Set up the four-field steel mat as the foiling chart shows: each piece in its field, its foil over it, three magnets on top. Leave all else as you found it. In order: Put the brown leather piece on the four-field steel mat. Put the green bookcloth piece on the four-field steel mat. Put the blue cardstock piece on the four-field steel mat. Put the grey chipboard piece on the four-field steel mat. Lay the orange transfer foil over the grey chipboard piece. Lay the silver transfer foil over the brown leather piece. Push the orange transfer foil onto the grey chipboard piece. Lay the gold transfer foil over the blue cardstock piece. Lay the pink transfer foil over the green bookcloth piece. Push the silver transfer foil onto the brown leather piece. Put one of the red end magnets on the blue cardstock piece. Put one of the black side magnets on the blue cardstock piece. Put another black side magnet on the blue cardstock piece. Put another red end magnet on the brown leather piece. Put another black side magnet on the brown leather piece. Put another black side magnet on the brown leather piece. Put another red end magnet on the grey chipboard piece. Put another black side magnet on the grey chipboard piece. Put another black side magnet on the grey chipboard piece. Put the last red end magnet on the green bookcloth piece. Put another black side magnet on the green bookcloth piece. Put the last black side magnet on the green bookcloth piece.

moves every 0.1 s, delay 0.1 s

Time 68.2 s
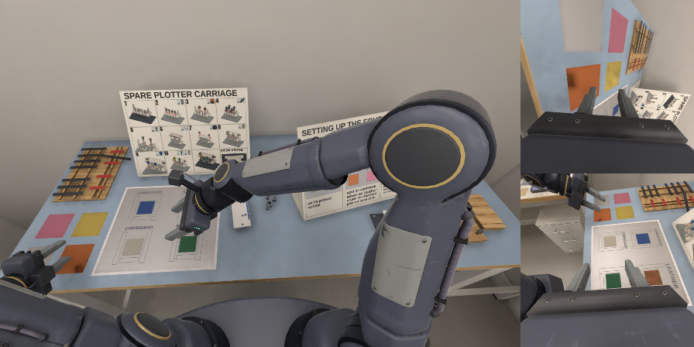C549 R448627317427568496495500600065e542538293 L365653311496557582497418557040e398547265 E497550

R566498498
R567499498
R566499498
R567499498
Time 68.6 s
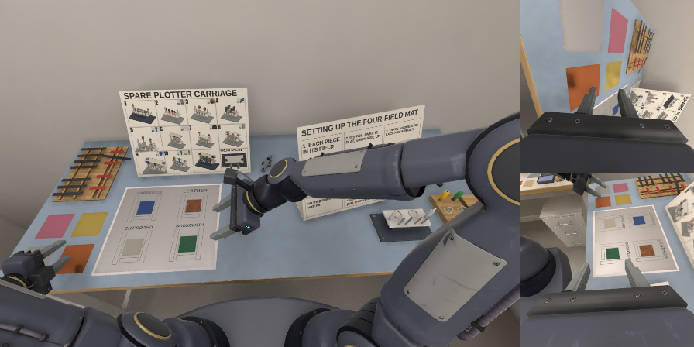C549 R478626317427568496495500600065e565534280 L365653311496557582497418557040e398547265 E497550

R566499498 L501499499
R566499498
R566499498
R566500498
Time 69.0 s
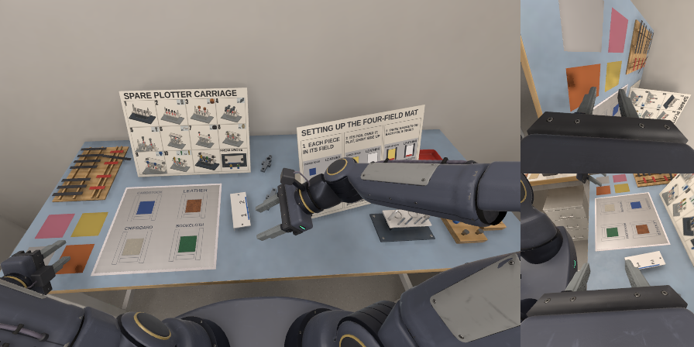C549 R505625316426568496495500600065e575534266 L365653311496557582497418557040e398547265 E497550

R566500498
R568499499
R567499499
R568499499
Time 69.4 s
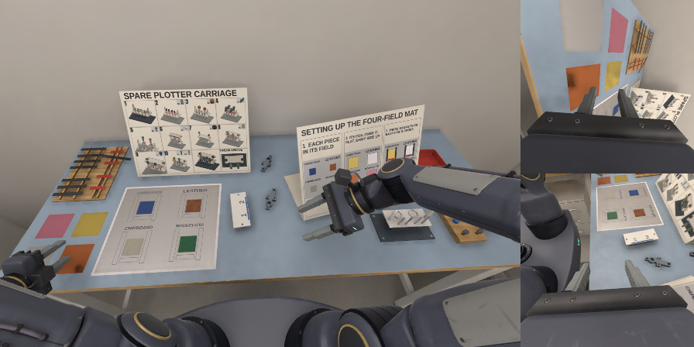C549 R532625316426568496495500600065e578534259 L365653311496557582497418557040e398547265 E497550

R566500499
R566500499
R563500498
R553499498
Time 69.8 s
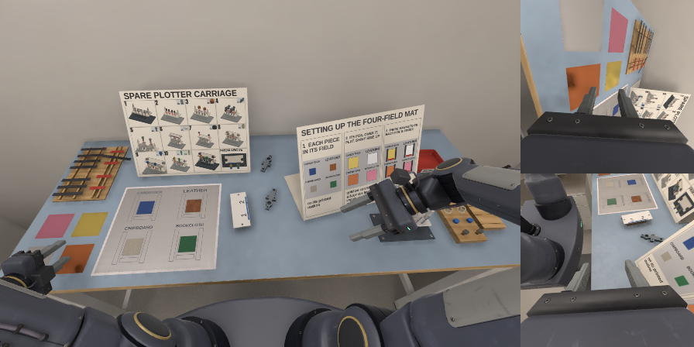C549 R558624316427568496495500600065e578534262 L365653311496557582497418557040e398547265 E497550

R539500499
R524500499
R513500499
R505500499
